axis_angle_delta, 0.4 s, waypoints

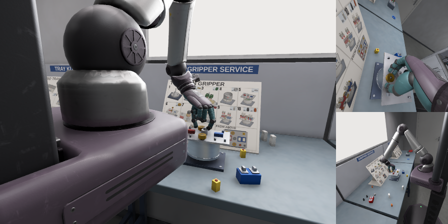R 468 36 112, 0 0 -100, -8 -100 0, 33, tips 15 23 124, 24 70 126, 6 70 125, -10 40 65, -21 39 59. Base. Camera -107 -240 311, 78 58 -23, 60 -80 1

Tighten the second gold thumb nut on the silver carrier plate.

position: 0.1 0.0 0.3; rotation: 0.00 -0.01 1.00 52.3; gripper: 3.3; thumb: 0.0 0.0 0.0; index: 0.0 0.0 0.0; middle: 0.0 0.0 0.0; ring: 0.0 0.0 0.1; little: 0.0 0.0 0.1
